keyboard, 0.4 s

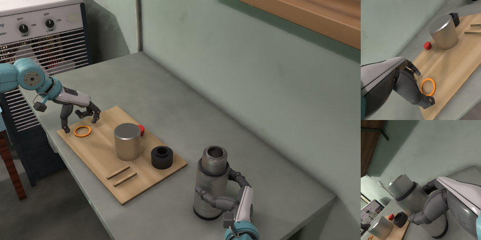R 95 568 508, -64 17 75, 76 -1 65, 64, tips 15 9 124, 21 88 126, 4 88 125. L -274 632 780, 0 100 0, -86 0 -51, 46, tips 15 -3 124, 15 -84 119, 6 -44 75. Camera 673, 2 61 79, 100 -4 0

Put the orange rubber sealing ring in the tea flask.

R> x15 L> x4 thumb 0 -1 -2 index 0 1 -1 middle 0 -1 -2
